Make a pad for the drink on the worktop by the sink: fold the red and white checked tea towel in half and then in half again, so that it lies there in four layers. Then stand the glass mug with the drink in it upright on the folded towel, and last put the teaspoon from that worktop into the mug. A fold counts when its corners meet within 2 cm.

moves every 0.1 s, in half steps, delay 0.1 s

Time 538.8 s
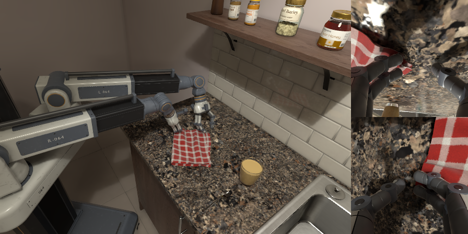C538 R504683462528587541527534410011t500485645i512514647m488513647e467627422 L542684459523589461581504558040t500540645i512483645m488483646e504627475

L510500499
L511500497
L511500497
Rm500508502
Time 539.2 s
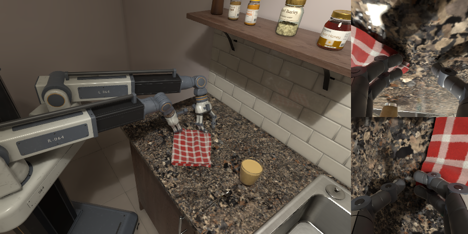C538 R504683462528587541527534410011t500485645i512514647m488514647e467627422 L544684458523589461581504558040t500540645i512482645m488483646e506627475

hold
hold
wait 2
L505500496
L509500496
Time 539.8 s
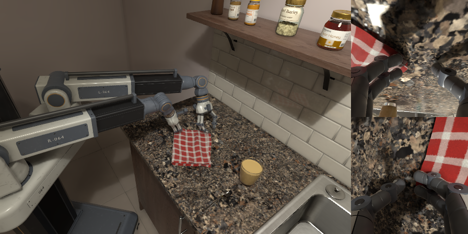C538 R504683462528587541527534410012t500485645i512514647m488514646e467627422 L544684458523589461581504558040t500540645i512482645m488483646e507627475

L512500495
L511500497
L506500497
hold
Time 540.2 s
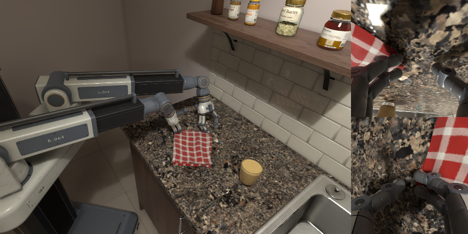C538 R504683462528587541528534410012t500485645i512514647m488514646e467627422 L546684458523589461581504558041t500540645i512482645m488483646e508627474

Rm500507503
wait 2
R498500499 L501494498
R498496499 L501488498
R499492497 L499484497
R499490497 L496484498
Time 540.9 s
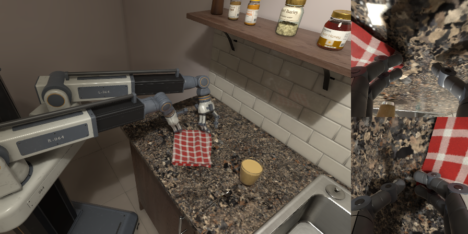C538 R504683462528587541527534410012t500485645i512514647m488516648e467626422 L547683458523589461581504558040t500540645i512483645m488483646e508625474

Rm500504501 L496488498
Rm500501500
R498496499m500499499
Rm500498499
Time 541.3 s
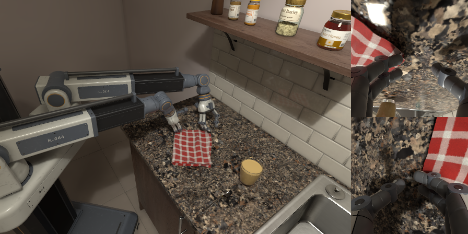C538 R504682462528587541527534410014t500485645i512514647m488518648e467626422 L546682458523589461581504558040t500540645i512483645m488483646e508624474

Rm500496498
Rm500496499
R499494497
R500484491 L499496497
R503478481 L500496496
R511480467 L502496492
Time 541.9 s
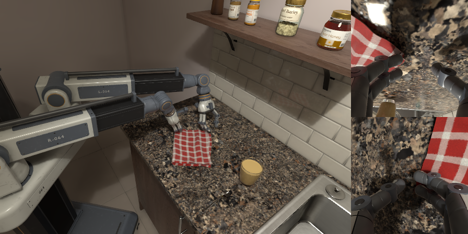C538 R505680461528587541527534410012t500485645i512514647m488515647e468624420 L547682458523589461581504558040t500540645i512483645m488483646e508624474

R519486449 L503498490
R527486426 L505498487
R535484414 L506498485
R546488411 L505498487
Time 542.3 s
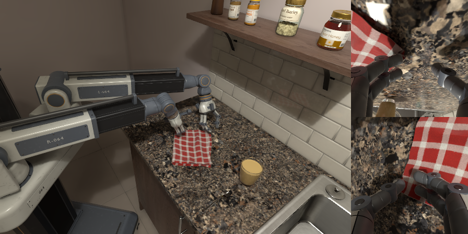C538 R510677448528587541527534410012t500485645i512514647m488515647e472622408 L548682456523589461581504558040t500540645i512483645m488483646e510625472

R553492411 L502498488
R561494413 L501496489
R564496416 L502496492
R561498422 L501496494
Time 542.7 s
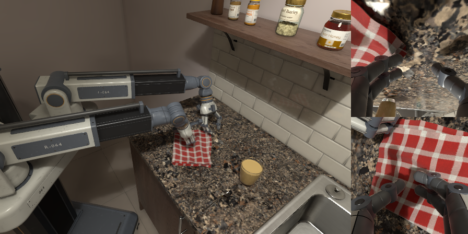C538 R522676430528587541528534410012t500485645i512514647m488515647e484621393 L549682453523589461581504558040t500540645i512483645m488483646e511625470

R555502428 L501498494
R548506442 L502498492
R542512452 L502498492
R534512462 L502496492
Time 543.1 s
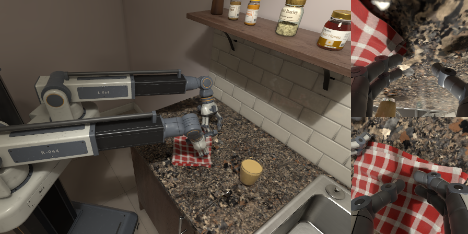C538 R534677416528587541528534410012t500485645i512514647m488515647e494623383 L550682452523589461581504558040t500540645i512483645m488483646e511625469

R528510470 L501496494
R513504484
hold
hold
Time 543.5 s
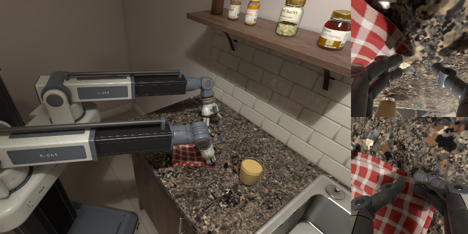C538 R539680410528587541528534410012t500485645i512514647m488515647e498624380 L550682451523589461581504558040t500540645i512483645m488483646e512625469

hold
R499504493 L496504498
R500510488 L496510498
R499512490 L496512498
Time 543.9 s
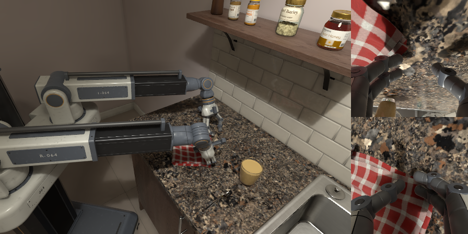C538 R540681409528587541527534410012t500485645i512514647m488515647e498625379 L550683451523589461581504558040t500540645i512483645m488483646e512626468

R497510496 L498510499
R498506499 L498506499
hold
hold
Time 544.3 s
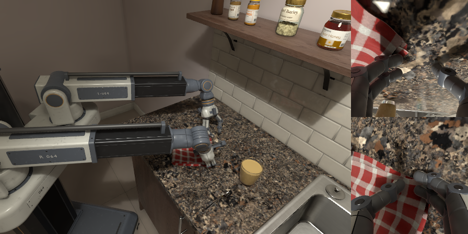C538 R540683409528587541527534410011t500485645i512514647m488513646e498627378 L550685451523589461581504558040t500540645i512483645m488483646e512627468

Rm500501500
hold
R497498496
R497498489
R499498486
R499498486
R499498486m500502500
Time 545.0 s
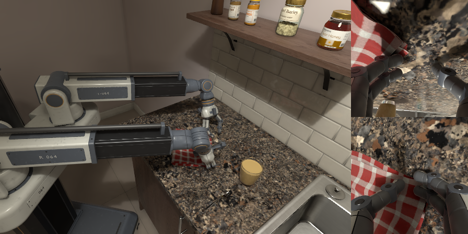C538 R539683407528587541527534410011t500485645i512514647m488513646e498627376 L550685451523589461581504558040t500540645i512483645m488483646e512627468

R499498486
R499498490m500503501
hold
hold
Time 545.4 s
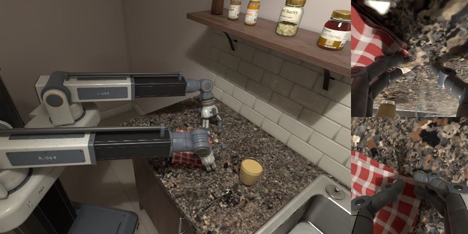C538 R539683404528587541527534410011t500485645i512514647m488513646e498627375 L550685451523589461581504558040t500540645i512483645m488483646e512627468

R498498495
R499496490m500503501
R499490490
R497484496m500503501
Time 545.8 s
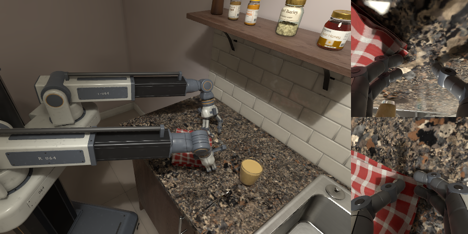C538 R539682403528587541527534410012t500485645i512514647m488515647e498626373 L550685451523589461581504558040t500540645i512483645m488483646e512627468

R492478502m500500501
R484474509m500499500
R473470517m500498499
R466468520
